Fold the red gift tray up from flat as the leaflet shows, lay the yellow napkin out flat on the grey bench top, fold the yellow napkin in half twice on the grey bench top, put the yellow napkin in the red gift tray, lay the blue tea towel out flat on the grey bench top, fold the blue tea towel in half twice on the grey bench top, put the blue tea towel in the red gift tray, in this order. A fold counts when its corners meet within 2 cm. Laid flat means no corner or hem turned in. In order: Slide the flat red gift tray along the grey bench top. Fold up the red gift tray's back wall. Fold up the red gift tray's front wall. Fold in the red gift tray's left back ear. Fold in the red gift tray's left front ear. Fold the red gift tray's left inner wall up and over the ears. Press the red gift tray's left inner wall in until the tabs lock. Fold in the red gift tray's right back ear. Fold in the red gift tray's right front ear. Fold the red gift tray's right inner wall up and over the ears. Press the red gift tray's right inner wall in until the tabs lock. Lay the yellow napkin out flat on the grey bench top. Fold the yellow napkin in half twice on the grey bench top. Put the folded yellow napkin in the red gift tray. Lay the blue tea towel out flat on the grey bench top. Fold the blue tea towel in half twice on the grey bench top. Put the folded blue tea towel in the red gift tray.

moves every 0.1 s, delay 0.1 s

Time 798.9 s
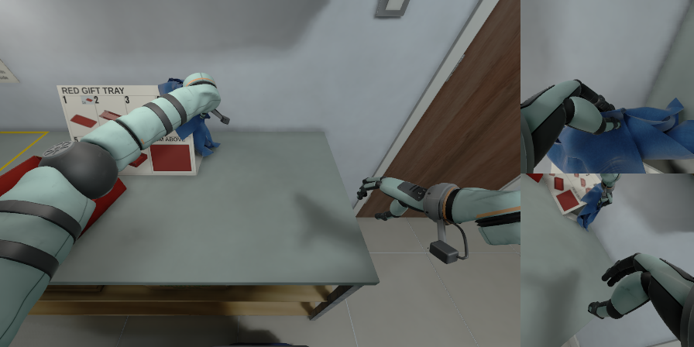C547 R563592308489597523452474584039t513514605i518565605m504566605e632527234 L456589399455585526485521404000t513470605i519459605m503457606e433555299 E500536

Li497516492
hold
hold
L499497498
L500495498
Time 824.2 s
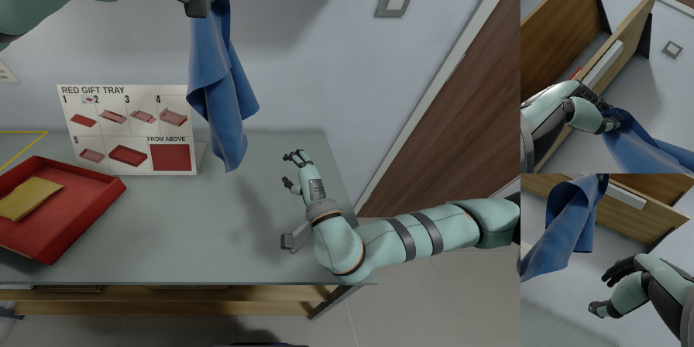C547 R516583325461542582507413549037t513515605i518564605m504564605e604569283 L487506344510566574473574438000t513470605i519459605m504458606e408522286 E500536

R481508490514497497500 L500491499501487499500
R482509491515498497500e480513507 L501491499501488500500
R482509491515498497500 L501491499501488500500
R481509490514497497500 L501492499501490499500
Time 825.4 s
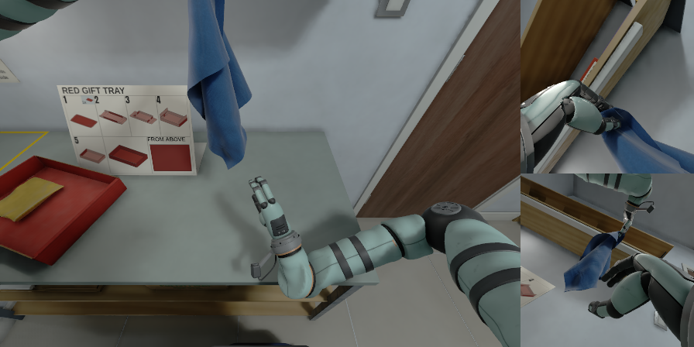C547 R499591318457509590496400508037t513515605i518564605m504564605e588581288 L487501345490564576493576435000t513470605i519459605m504458606e418516289 E500536

R499497500503500498500 L499497498
R498496501506500496500e495493505 L499494497
R496496501509501495500 L500491495
R495496502512501494500 L500490494
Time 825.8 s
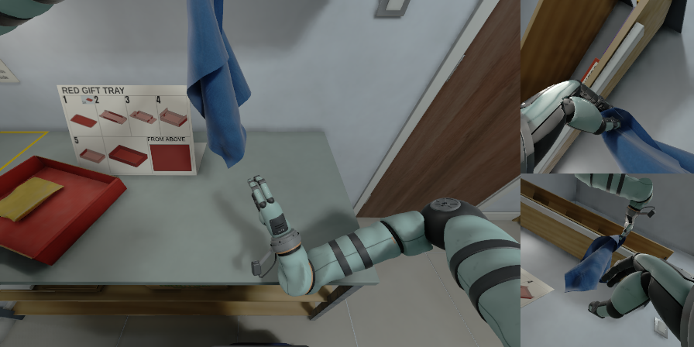C547 R498590319458504591491400500037t513515605i518564605m504564605e586579289 L487499344490564576493576435000t513470605i519459605m504458606e418515288 E500536

R495496502514501493500 L500488493
R495496502513501493500 L500488493
R495495502513501493500e491489507 L500488494
R495496502513501492500 L500487494500500500500
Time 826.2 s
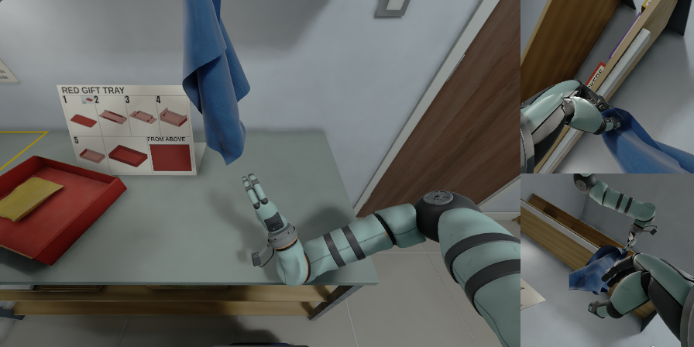C547 R496588320459491591482403482037t513515605i518564605m504564605e584576291 L487495342490564576493576435000t513470605i519459605m504458606e419513287 E500536

R494496502513501492500 L500488494
R494495502513501493500 L501490495
R495495502513501493500 L501491495
R496495503513501493500 L500493496
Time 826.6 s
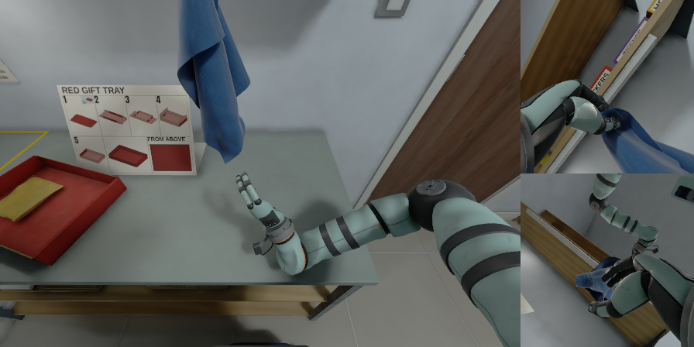C547 R494586321458476588469413461037t513515605i518564605m504564605e579571294 L487490340490564576493576435000t513470605i519459605m504458606e420510286 E500536

R496495503513501493500e491488505
R495495503513502493500
R495495502513502493500
R495495502513501493500
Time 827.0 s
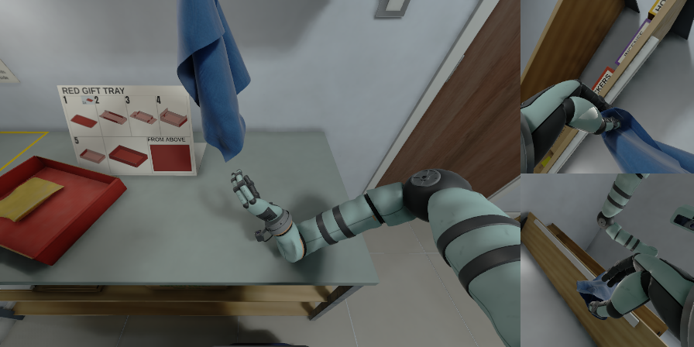C547 R492585323457464583460425448037t513515605i518564605m504564605e576567296 L487490340491564576493576435000t513470605i519459605m504458606e420510286 E500536

R496495503513501493500 L500498498
R496495503512501493500
R496496502510501494500
R497497501507501496500
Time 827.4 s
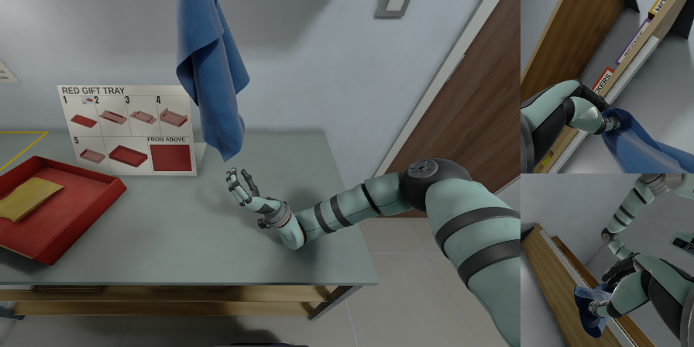C547 R490583324454454576452441435037t513515605i518564605m504564605e574563297 L487490340491564576493576435000t513470605i519459605m504458606e420510286 E500536

R498497500503500498500
R500498499501500499500
hold
hold
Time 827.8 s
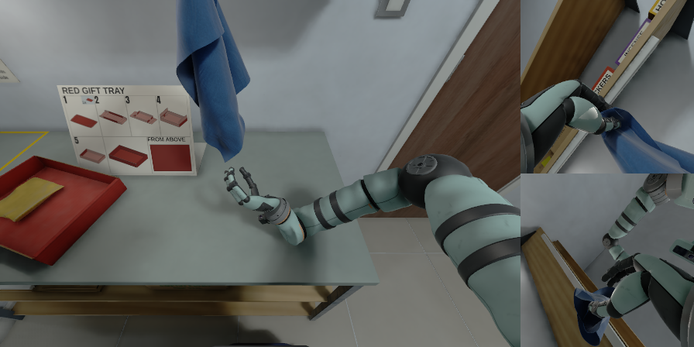C547 R489582325453452574450445433037t513515605i518564605m504564605e573561298 L487490340491564576493576435000t513470605i519459605m504458606e420510286 E500536

R500498499
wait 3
R498497501e495498501
R497495505
R495493508
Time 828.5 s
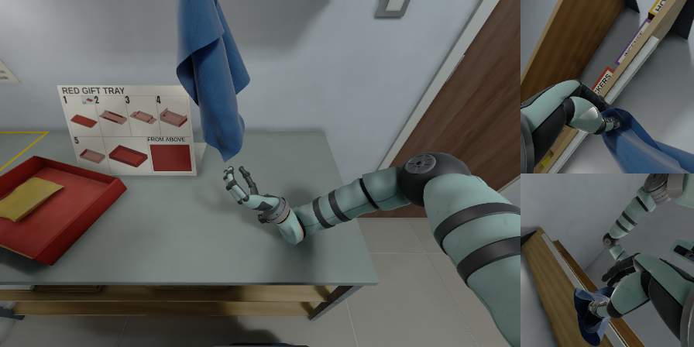C547 R489582326453452574450445433037t513515605i518564605m504564605e571560298 L487490340490564576493576435000t513470605i519459605m504458606e420510286 E500536

R494490509
R493490510
R493490510
R495492508
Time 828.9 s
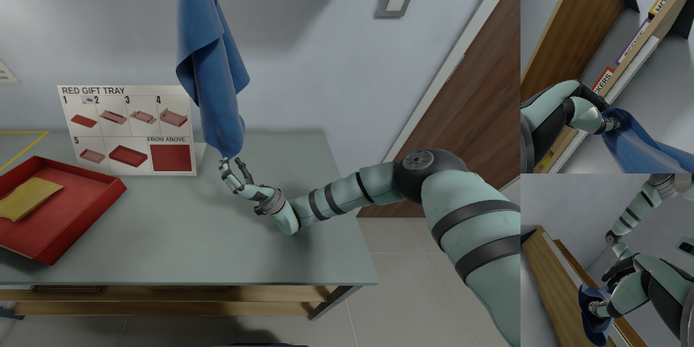C547 R486578331453451574450445433037t513515605i518564605m504564605e569558298 L487490340491564576493576435000t513470605i519459605m504458606e420510286 E500536

R497494505
R499496502
R500497500
hold
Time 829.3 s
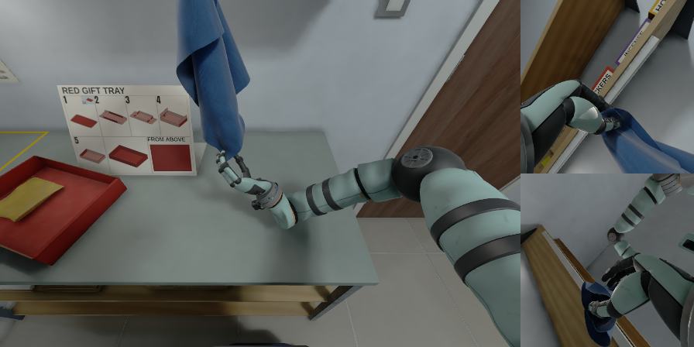C547 R485577333453452574450445433037t513515605i518564605m504564605e569557299 L487490340491564576493576435000t513470605i519459605m504458606e420510286 E500536

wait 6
R501497499t500505500i500495500m500495500
R501497500
Rt500505500i500495500m500495500
Rt500505500i500495500m500495500
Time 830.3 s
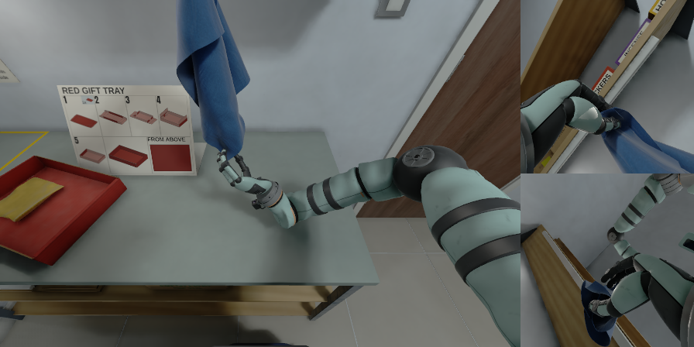C547 R485576333453452574450445433029t513518605i518560605m504560605e569557299 L487490340491564576493576435000t513470605i519459605m504458606e420510286 E500536

Rt500504500i500495500m500495500
Rt500505500i500495500m500495500
Rt500505500i500495500m500495500
Rt500505500i500495500m500495500
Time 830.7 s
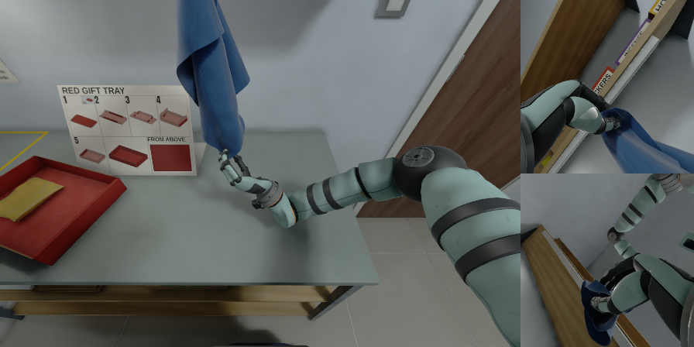C547 R485577333453452574450445433019t513523605i518554605m504554605e569557299 L487490340491564576493576435000t513470605i519459605m504458606e420510286 E500536

Rt500505500i500495500m500495500
Rt500505500i500495500m500495500
Rt500505500i500495500m500495500
Rt500505500i500495500m500495500
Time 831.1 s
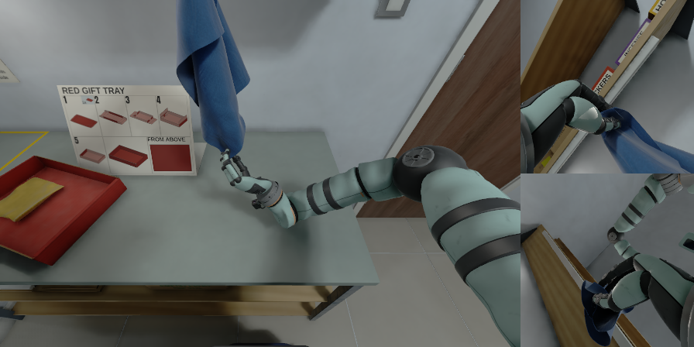C547 R485577333453452574450445433007t513529605i518549605m504548605e569557299 L487490340491564576493576435000t513470605i519459605m504458606e420510286 E500536

Rt500505500i500494500m500495500
Rt500505500i500494500m500495500
Rt499506500i500494499m500495500
Rt500507499i500494498m500494499
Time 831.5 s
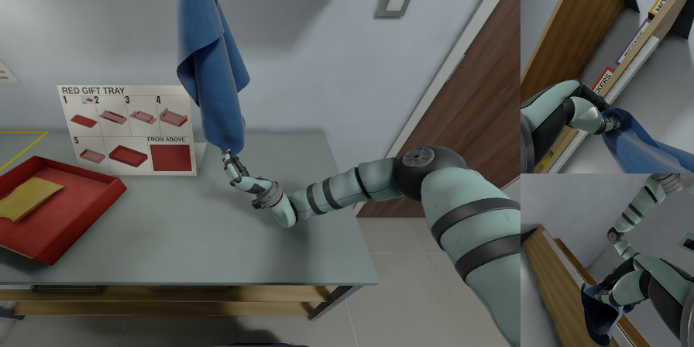C547 R485577333453452574450445433000t513533605i518544606m504544606e569557299 L487490340491564576493576435000t513470605i519459605m504458606e420510286 E500536

Rt500508499i499496499m500497500
Rt501513496i498492497m500496498
Rt502521492i498488495m501494496
Rt503528489i497483492m501490495
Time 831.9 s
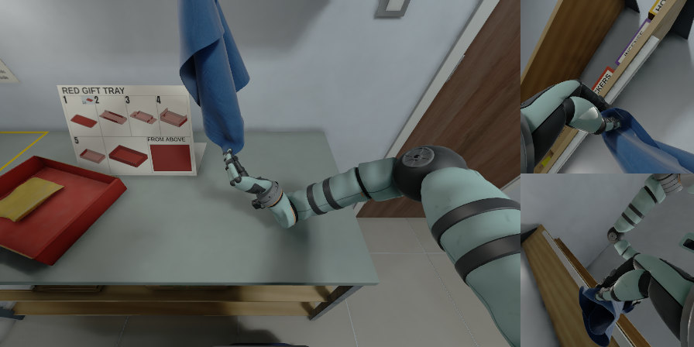C547 R485577333453452574450445433000t512534606i518543606m503541606e569557299 L487490340491564576493576435000t513470605i519459605m504458606e420510286 E500536

hold
hold
Ri496486493
hold
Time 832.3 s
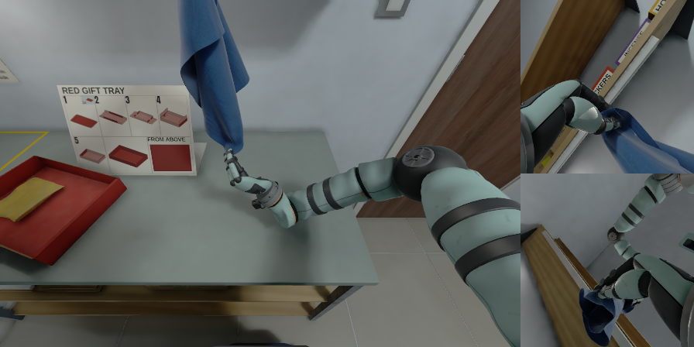C547 R485576333453452574450445433000t511537605i519540605m502540606e569557299 L487490340491564576493576435000t513470605i519459605m504458606e420510286 E500536

hold
R501498499
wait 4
R504495498498500502500 L497502498500501500500
R508492498494500503500 L493506498499503500500
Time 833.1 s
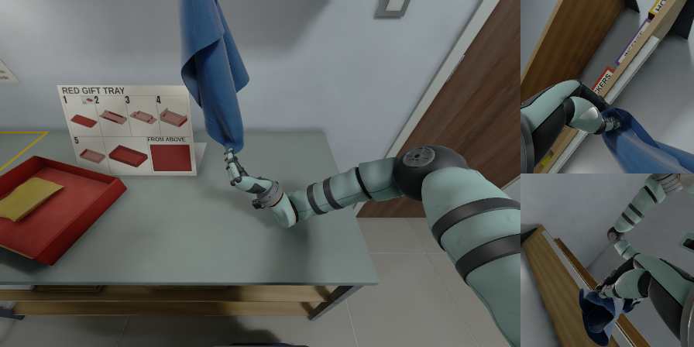C547 R486576333454452575451444434000t510538605i518540605m502540606e570557298 L486491340491564576492576435000t513470605i519459605m504458606e419511286 E500536

R512488498490500503500 L489510498499505500500
R516485498487499504500e518489498 L485513498498506499500
R518484499486499505500 L484514497498507499500
R519484500486500505500 L484514497498507499500
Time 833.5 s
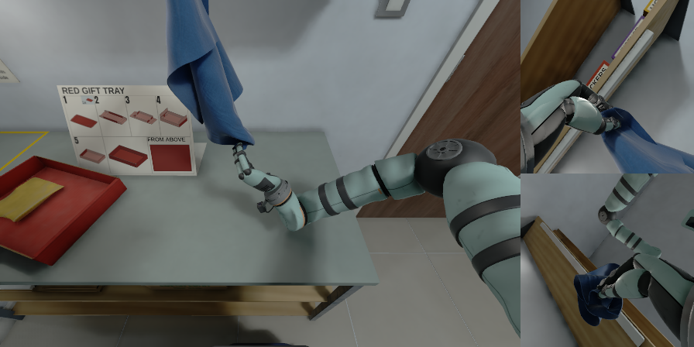C547 R491572333455463581454431443000t510538605i518540605m502540606e575554298 L481496340497566575488574434000t513470605i519459605m504458606e412514285 E500536

R519484499487500505500 L484514497498506500500
R518484499487500505500 L485515498498506500500
R518484499486500506500e519488494 L486515499498507499500
R518485499486499506500 L487515499498507499500e478513487
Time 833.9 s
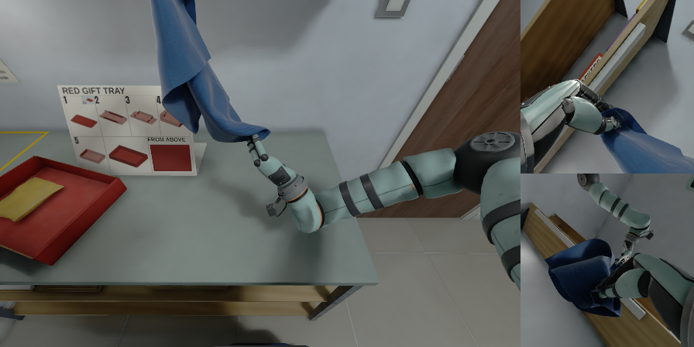C547 R500565333458480588461416462000t510538605i518540605m502540606e588547295 L474504339506568573481573434000t513470605i519459605m504458606e399523280 E500536

R518485500486499505500 L488515498498506499500
R518484499487500505500 L490515497498506499500
R518484500487500505500 L492516498498506500500
R518485501486500505500 L493517499498506500500
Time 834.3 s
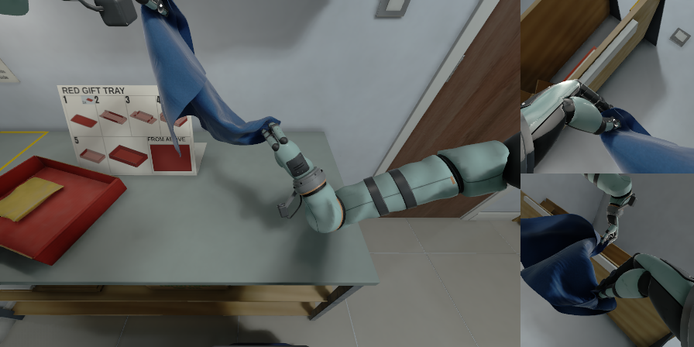C547 R508560333458496591468407481000t510539605i518540605m502540606e597541290 L470512338514570570475571434000t513470605i519459605m504458606e391528274 E500536

R517484502486500505500 L493517499498505499500
R517485500486500505500e517482486 L493517499498505499500
R517484499487500505500 L495518499498505499500
R517483499487500505500 L496519498498504500500
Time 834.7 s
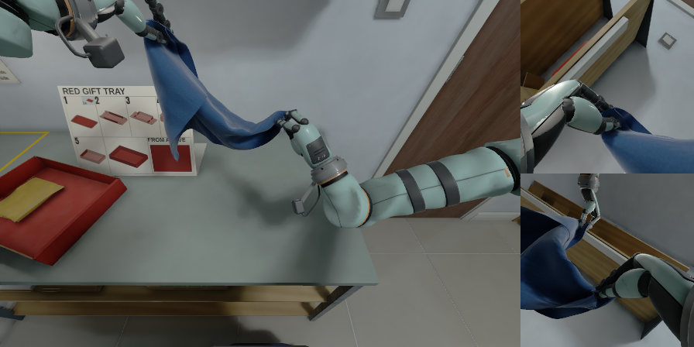C547 R516555334457513590475403502000t510539605i518540605m502540607e605535284 L467521339520571567471570434000t513470605i519459605m504458606e385533270 E500536

R515482499486500505500 L498520498498504500500
R513481500486500505500 L499520498498504499500
R511480500486499505500 L500521499498505499500
R508478499486499505500e510477481 L501520499498505499500
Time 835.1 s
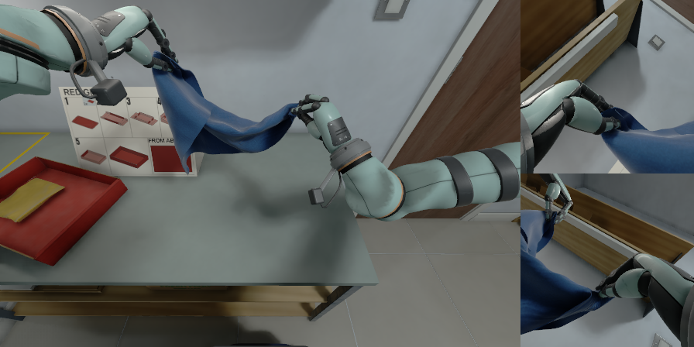C547 R521548334455529585482404523000t510539605i518540605m502540607e612527275 L466531339525573563467568434000t513470605i519459605m504458606e381538266 E500536

R506477500486500504500 L502519498498504499500
R505476501486500504500 L503519498498504500500
R503475500486500505500 L504517498498505500500
R502476499486500505500 L505519497498505499500
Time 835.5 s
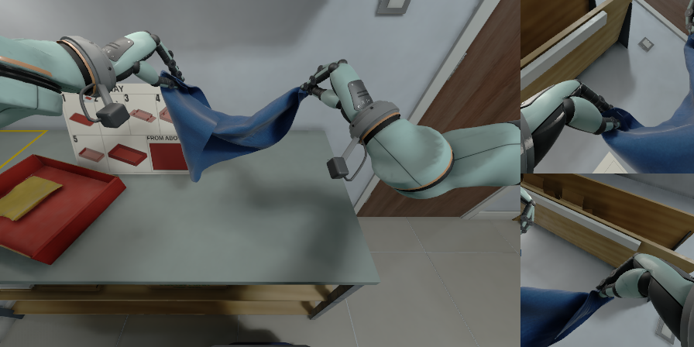C547 R523537334452543577489410543000t510539605i518540605m502540607e615517267 L468538337530575559463566435000t513470605i519459605m504458606e380541264 E500536

R503476499486500504500e501481484 L506519497499503499500
R503475499486500504500 L507519497499503500500
R503475499486500505500 L508518497499503501500
R502475499485500505500 L510518498
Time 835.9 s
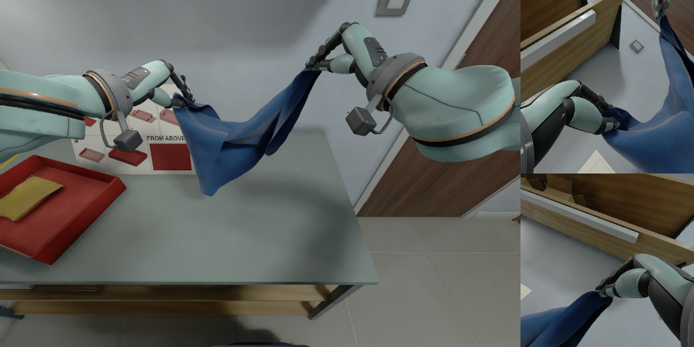C547 R524529333449554567494420559000t510539604i518540605m502541607e615511261 L470546337533575557461566435000t513470605i519459605m504458606e380545265 E500536

R500475500485500505500 L512517498500502500500
R497474500486500505500e492479490 L512517497500503500500
R494473500486500504500 L512517496499503501500
R491471500486500504500 L512516495499503501500
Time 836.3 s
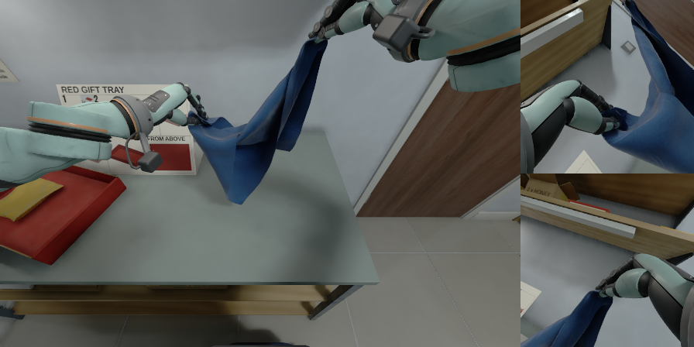C547 R523519334444563554499435576000t510539604i518540605m502541607e614503256 L475555336535576555458565437000t513470605i519459605m504458606e381552268 E500536

R488469500486500505500e483480498 L512516496
R485467500486500505500e483485504 L513516498500502500500
R482466500486500505500 L513516498499503500500
R480467499486500505500e478489511 L512515498499503500500
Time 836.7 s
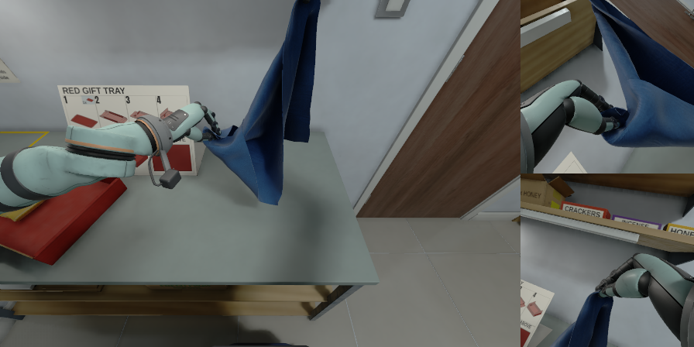C547 R516504334438569537503455589000t510540604i518540605m502541607e604493255 L481564335537577552455564438000t513470605i519459605m504458606e385560272 E500536

R482472498489500504500 L510511497500502500500
R487480499492499503500 L507508497500501501500
R494488499 L504503498500501501500
R499495499
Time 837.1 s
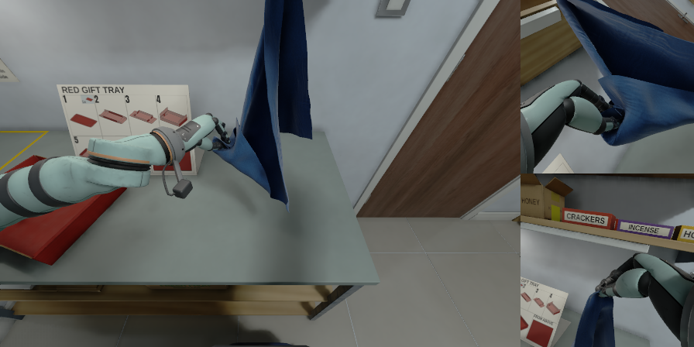C547 R510495334435571528504467594000t510540604i518540605m502541607e599490258 L485568334537577552453564438000t513470605i519459605m504458606e387563273 E500536

hold
hold
L500499499
hold
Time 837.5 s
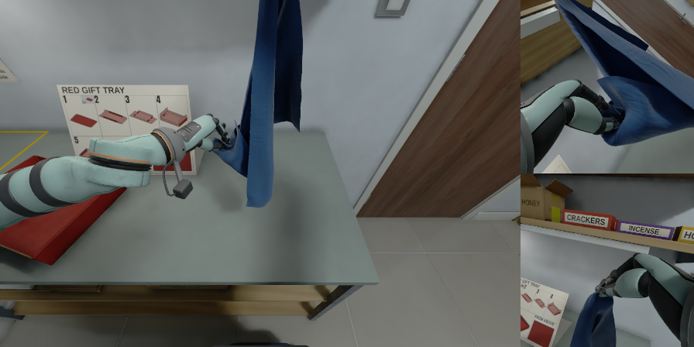C547 R510495334435571528504467594000t510540604i518540605m502541607e598490258 L485568334537577551453563439000t513470605i519459605m504458606e387563273 E500536

hold
hold
hold
hold
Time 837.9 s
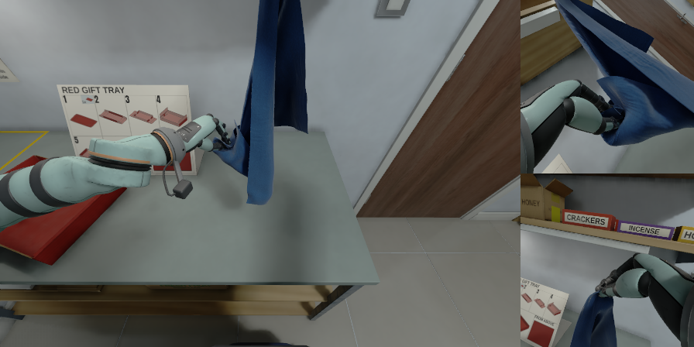C547 R510495334435571528504467594000t510540604i518540605m502541607e598490258 L485568334537577551453563439000t513470605i519459605m504458606e387563273 E500536

hold
hold
hold
hold
